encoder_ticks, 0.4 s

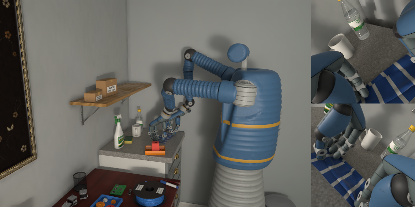R joints 121 14 -17 122 -33 42 9, 558 -427 900, -1 0 -100, 99 11 -1, 0, tips 26 65 199, 38 79 200, 7 77 198, -22 81 193. L joints 95 -14 56 74 -112 -49 87, 637 -253 900, -11 3 -99, -95 31 11, 30, tips 27 -46 198, 37 -102 200, 7 -103 199, -22 -102 194. Torso joints 403. Camera 128 1709 1637, 26 -94 -21, -96 -27 0
3430,2202,1857,3436,1673,2524,2146,0,26,65,199,38,79,200,7,77,198,-22,81,193,3124,1893,2680,2895,775,1487,3039,30,27,-46,198,37,-102,200,7,-103,199,-22,-102,194,403

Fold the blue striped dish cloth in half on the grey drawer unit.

3424,2201,1858,3433,1676,2526,2145,0,29,93,187,36,65,194,8,73,196,-22,81,193,3123,1893,2680,2893,777,1487,3036,24,27,-48,198,37,-99,200,7,-101,200,-22,-98,194,403
